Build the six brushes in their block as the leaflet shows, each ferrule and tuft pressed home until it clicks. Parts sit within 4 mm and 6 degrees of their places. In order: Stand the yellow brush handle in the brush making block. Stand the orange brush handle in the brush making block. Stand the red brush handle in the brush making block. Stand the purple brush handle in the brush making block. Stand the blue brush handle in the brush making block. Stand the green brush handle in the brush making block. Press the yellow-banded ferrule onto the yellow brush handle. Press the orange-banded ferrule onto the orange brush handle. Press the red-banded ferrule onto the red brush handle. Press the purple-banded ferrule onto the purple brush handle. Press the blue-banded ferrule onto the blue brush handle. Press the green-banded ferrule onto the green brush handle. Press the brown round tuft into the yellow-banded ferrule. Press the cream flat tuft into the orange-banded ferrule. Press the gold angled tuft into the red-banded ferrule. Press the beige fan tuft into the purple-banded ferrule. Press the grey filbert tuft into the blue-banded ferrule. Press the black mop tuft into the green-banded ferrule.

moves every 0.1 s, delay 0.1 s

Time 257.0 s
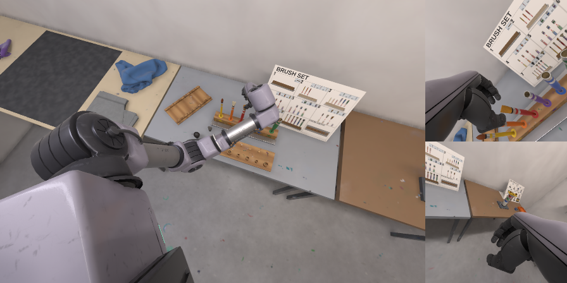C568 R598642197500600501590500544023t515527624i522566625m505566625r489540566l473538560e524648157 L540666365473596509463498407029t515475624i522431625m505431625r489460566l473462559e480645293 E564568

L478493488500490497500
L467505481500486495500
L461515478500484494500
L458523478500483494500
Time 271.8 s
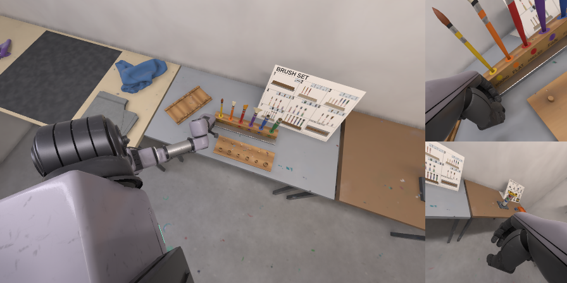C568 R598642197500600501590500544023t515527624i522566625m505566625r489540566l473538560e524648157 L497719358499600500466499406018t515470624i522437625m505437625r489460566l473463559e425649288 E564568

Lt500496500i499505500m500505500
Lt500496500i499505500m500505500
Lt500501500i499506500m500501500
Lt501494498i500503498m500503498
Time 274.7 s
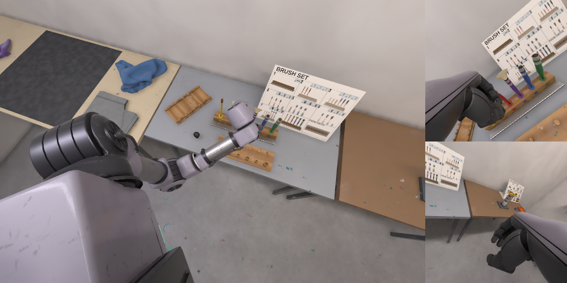C568 R598642197500600500590500544023t515527624i522566625m505566625r489540566l473538560e524648157 L537672346499600501463500407008t515466624i521443625m505442625r488457556l472460551e466651278 E564568

L551483512
L550490516i499507498
L540500517t502485495i499508497m500508496
L530509516t502483494i499509497m500509496
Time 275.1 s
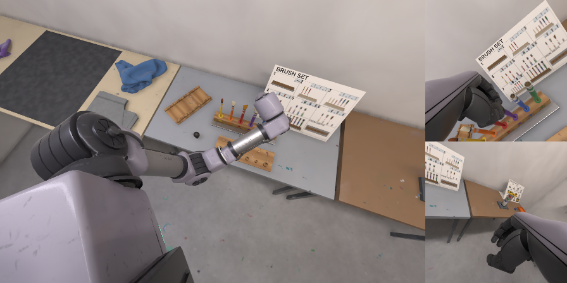C568 R598642197500600500590500544023t515527624i522566625m505566625r489540566l473538560e524648157 L558665351498600501462500407008t515466624i521443625m505442625r488457556l472460551e487644284 E564568

L517517510t502482493i499510496
L506519505
L500514501t502483494i499509497
Lt501488496i500506497m500507497
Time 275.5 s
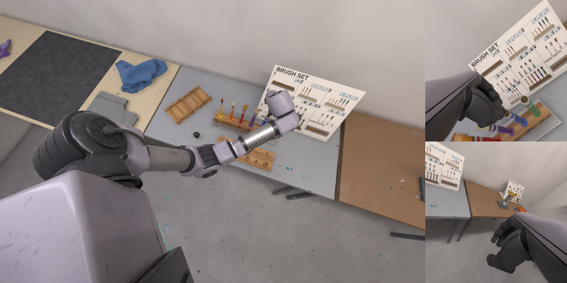C568 R598642197500600500590500544023t515527624i522566625m505566625r489540566l473538560e524648157 L567670355498600501462500407008t515465624i521443625m505442625r488457556l472460551e493640288 E564568

hold
hold
Li500506498
L500502500500501500500
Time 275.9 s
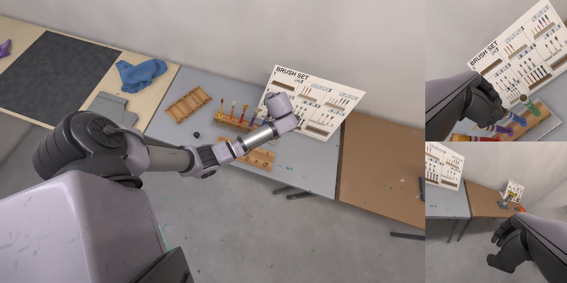C568 R598642197500600501590500544023t515527624i522566625m505566625r489540566l473538560e524648157 L567671355498600501462500407008t515466624i521443625m505442625r488457556l472460551e492640288 E564568

L501503499500501501500
L501504499500501501500
L501503499
L500503500
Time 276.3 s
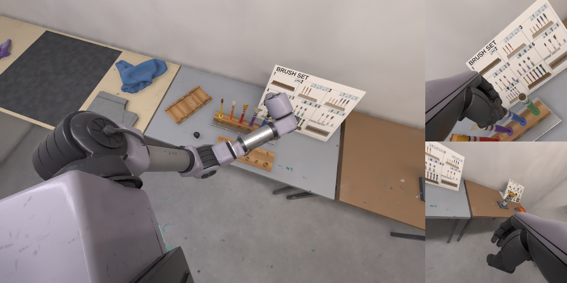C568 R598642197500600500590500544023t515527624i522566625m505566625r489540566l473538560e524648157 L567672355497600501461500408008t515466624i521443625m505442625r488457556l472460551e492640288 E564568

L500503500
L500504500
L499505500
L499506500
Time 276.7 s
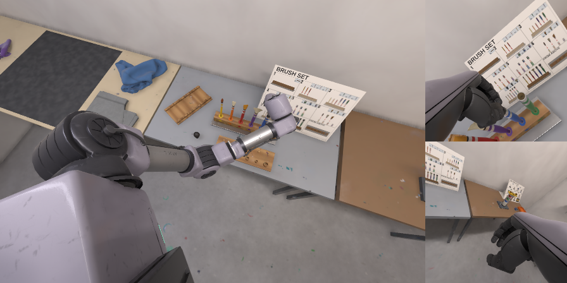C568 R598642197500600501590500544023t515527624i522566625m505566625r489540566l473538560e524648157 L567674355497600501461500408008t515466624i521443625m505442625r488457556l472460551e492640287 E564568

L500505500
L501505500
L500505500
L500504500t501487496i499507498
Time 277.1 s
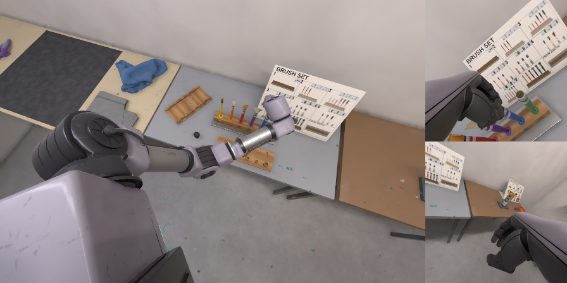C568 R598642197500600501590500544023t515527624i522566625m505566625r489540566l473538560e524648157 L567676355497600501461500408008t515466624i521443625m505442625r488457556l472460551e492641287 E564568

Lt501485495i499508497
L499500499t502483494i499509497m500509496
hold
hold
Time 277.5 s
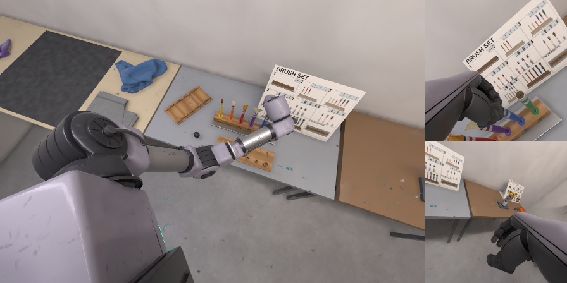C568 R598642197500600501590500544023t515527624i522566625m505566625r489540566l473538560e524648157 L567676355497600501461500408008t515466624i521444625m505442625r488457556l472460551e492641287 E564568

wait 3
Lt501488496i500505498m500506497
Lt500497499i500501499m500501499
Lt500501500i500499500m500499500
hold
Lt500501500i500499500m500499500
Lt500501500i500499500m500499500
Lt500504500i500496500m500496500
Lt500508500i501491500m500491500r500502504l500501503
Lt500511500i501488500m500489500r500501505l500501504
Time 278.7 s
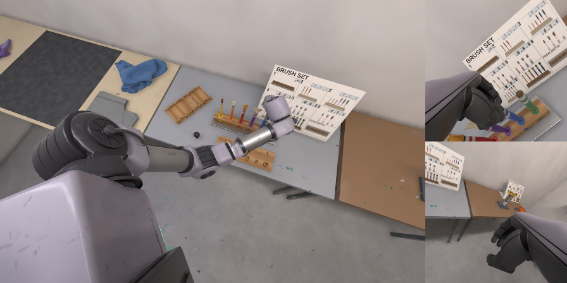C568 R598642197500600501590500544023t515527624i522566625m505566625r489540566l473538560e524648157 L567676355497600501461500408016t515470624i522440625m505438625r488457556l472460551e492641287 E564568

Lt500511500i501488500m500489500r500501505l500501504
Lt500509500i501490500m500491500r500501506l500501505
Lt500504500
Lr500501504l500501504
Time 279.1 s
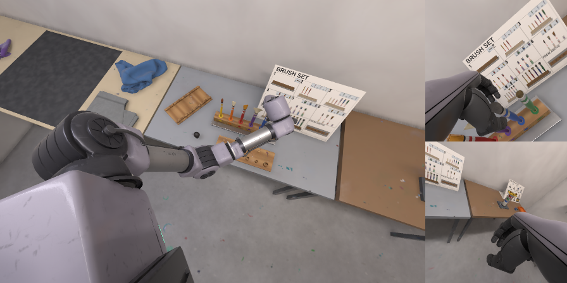C568 R598642197500600501590500544023t515527624i522566625m505566625r489540566l473538560e524648157 L567676355497600501461500408042t515482624i523425625m505425625r489459563l473461557e492641287 E564568

hold
L500497500
L500488500
L500478500
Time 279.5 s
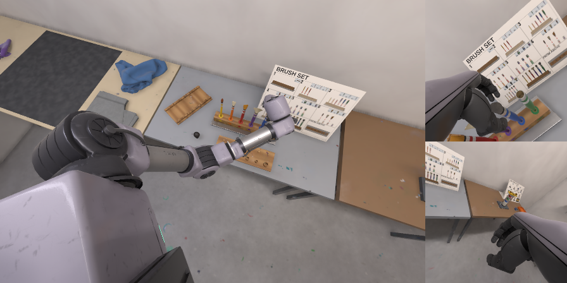C568 R598642197500600501590500544023t515527624i522566625m505566625r489540566l473538560e524648157 L567675355497600501461500408044t515483624i523424625m505423625r489460566l473462560e492641287 E564568

L499474499
L494476498
L482482495
L468488492500498500500
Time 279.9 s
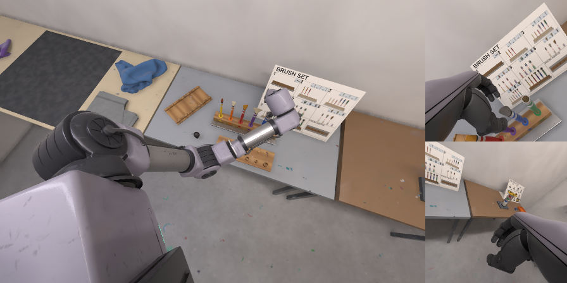C568 R598642197500600501590500544023t515527624i522566625m505566625r489540566l473538560e524648157 L565665355498600501461500408044t515483624i523424625m505423625r489460566l473462560e493640287 E564568

L455497491500497500500
L446505490500497500500
L443512491499497500500
L443517492499496500500
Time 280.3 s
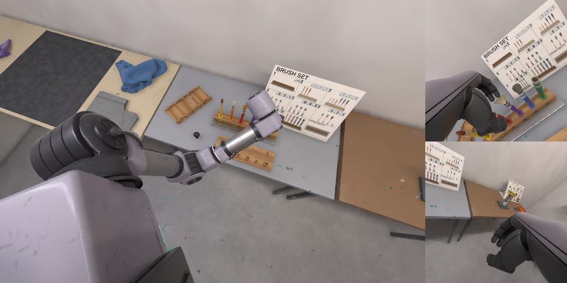C568 R598642197500600501590500544023t515527624i522566625m505566625r489540566l473538560e524648157 L546664350498600501464501407044t515483624i523424625m505423625r489460566l473462560e480647283 E564568

L445522493
L446525494500497501500
L448527495500497500500
L449528496500497500500
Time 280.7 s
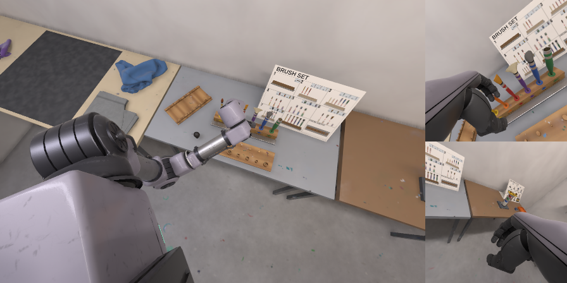C568 R598642197500600501590500544023t515527624i522566625m505566625r489540566l473538560e524648157 L524673348498600501469500405044t515483624i523424625m505423625r489460566l473462560e457653280 E564568

L450530497499497500500
L451532498499497500500
L452533499500497500500
L455534500500498499500
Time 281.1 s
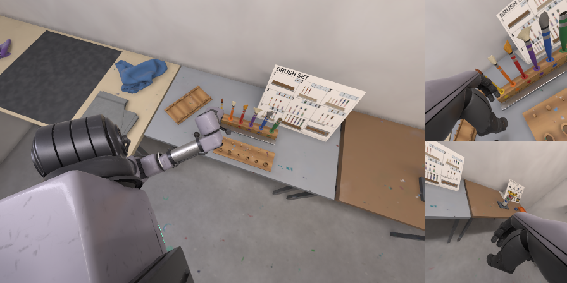C568 R598642197500600501590500544023t515527624i522566625m505566625r489540566l473538560e524648157 L503686346499600500473500404044t515483624i523424625m505423625r489460566l473462560e430651280 E564568

L456535500500498499500
L457536501500497500500
L465531501
L473527501500498500500
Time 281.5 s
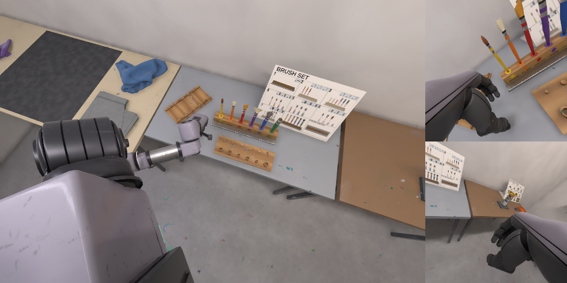C568 R598642197500600501590500544023t515527624i522566625m505566625r489540566l473538560e524648157 L485701346499600500476500403044t515483624i523424625m505423625r489460566l473462560e410644281 E564568

L483519501500498499500
L491513500
L497506500
hold
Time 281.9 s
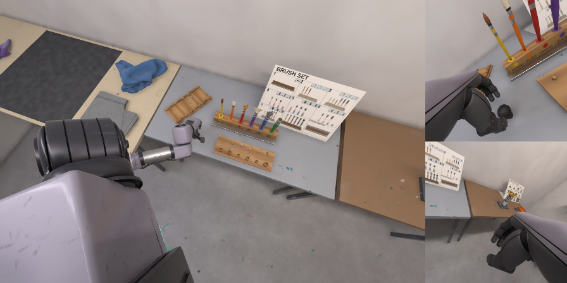C568 R598642197500600501590500544023t515527624i522566625m505566625r489540566l473538560e524648157 L478708346500600500478500402044t515483624i523424625m505423625r489460566l473462560e404640282 E564568

hold
L500506501500499501500
L500512501500498501500
L500517500500498500500
L500519500
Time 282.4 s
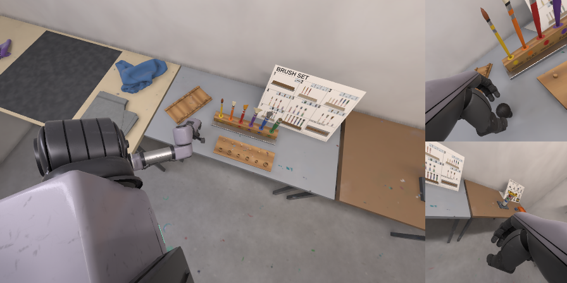C568 R598642197500600501590500544023t515527624i522566625m505566625r489540566l473538560e524648157 L478711347499600500479500402044t515483624i523424625m505423625r489460566l473462560e406641281 E564568

L499516500
L500510500
L500505500
hold
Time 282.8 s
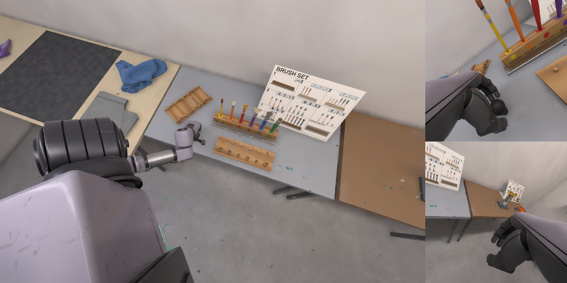C568 R598642197500600501590500544023t515527624i522566625m505566625r489540566l473538560e524648157 L478717347500600500480500402044t515483624i523424625m505423625r489460566l473462560e408643279 E564568

hold
Lt500498500i500501500m500502500
L500500500t500495500i500504500m500505500
hold
Lt500496500i500504500m500505500
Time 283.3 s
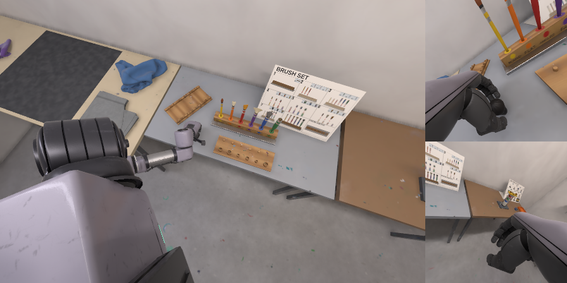C568 R598642197500600501590500544023t515527624i522566625m505566625r489540566l473538560e524648157 L478718347500600500480500402038t515480624i523426625m505427625r489460566l473462560e409643279 E564568

Lt500497500i500504500m500505500
Lt500497500i500504500m500505500
Lt500497500i500504500m500505500
Lt500497500i500504500m500505500
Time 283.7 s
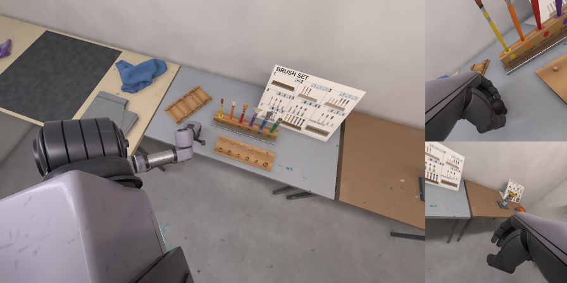C568 R598642197500600501590500544023t515527624i522566625m505566625r489540566l473538560e524648157 L478718347500600500480500402029t515476624i522431625m505433625r489460566l473462560e409643279 E564568

Lt500496500i500504500m500505500
Lt500501500i500504500m500501500
L500499500i500504500m500500499
L500493500t500499500i500499500m500502499
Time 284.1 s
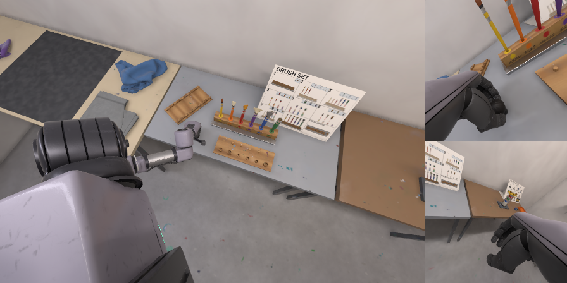C568 R598642197500600501590500544023t515527624i522566625m505566625r489540566l473538560e524648157 L478718347500600500480500402026t515476624i522435625m505435626r489460566l473462560e409643279 E564568

L500487500t501489498i500502499m500505498r500500499l500500499
L499484501t502482496i500505499m500508498r500500497l500500497
L500485501t502481495i499508498m500509497
L500491500m500510497r500500497
